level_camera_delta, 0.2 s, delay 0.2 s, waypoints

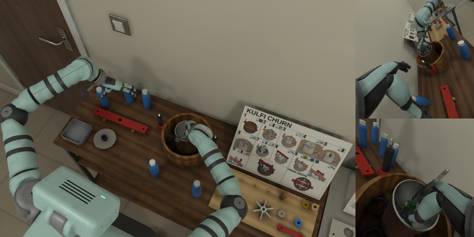R -6 1230 638, -27 96 0, 6 2 100, 19, tips 13 17 105, 13 61 105, 6 37 62. L -278 1059 724, 0 100 0, -100 0 -5, 81, tips 13 26 94, 18 -105 94, 4 -105 95. Base. Camera 1352, -3 86 50, 100 4 0

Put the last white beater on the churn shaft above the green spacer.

R502475500500500500501t500500500i500500500m500500500 L500500500t500500500i500500500m500500500 B500500500
